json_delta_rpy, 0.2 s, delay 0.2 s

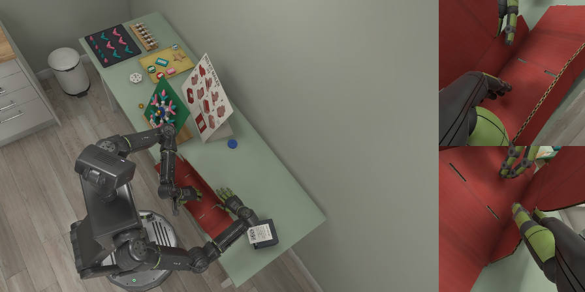R 537 -104 865, 19 15 -97, -40 91 6, 29, tips 55 104 74, 27 143 97, 4 154 102, -18 145 97, -40 123 85. L 344 -10 883, 0 0 -100, -100 9 0, 96, tips 16 8 123, 21 -105 125, 4 -106 125, -12 -107 122, -28 -103 103. Base. Camera 159 -472 2444, 25 40 -88, 92 -37 10

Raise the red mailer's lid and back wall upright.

{}
